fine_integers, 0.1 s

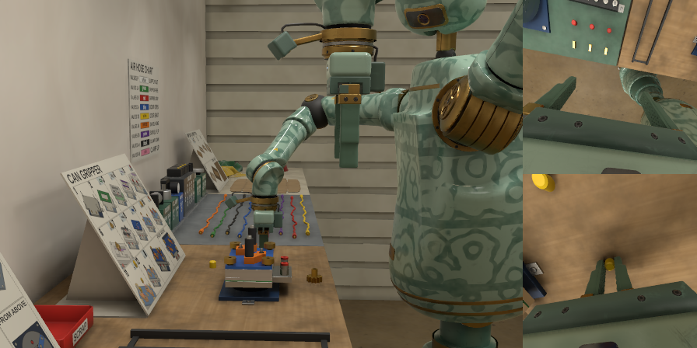R 426 -228 15, 1 0 -100, 4 -100 0, 17. L 275 413 325, 0 0 -100, 0 -100 0, 110. Base. Camera 324 1140 384, 8 -99 -12, -100 -8 0
42600,-22787,1482,-31368,-576,-170,1695,27509,41342,32494,-31409,-12,-53,11000,0,0,0

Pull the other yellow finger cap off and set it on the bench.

42625,-22787,1443,-31361,-571,-162,2793,27533,41355,32486,-31412,-10,-49,11000,6,4,1
